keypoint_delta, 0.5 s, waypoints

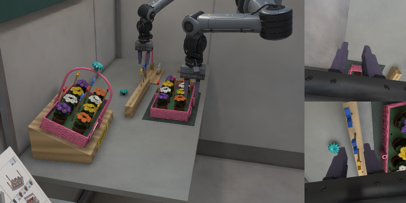R -31 639 1849, 0 100 0, 98 0 -21, 35. L 171 552 1223, 0 100 0, -98 0 21, 30. Base. Camera 834, 1 43 90, 100 -3 0

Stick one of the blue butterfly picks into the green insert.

R501560499498500502498500502 L501500501 B500500500
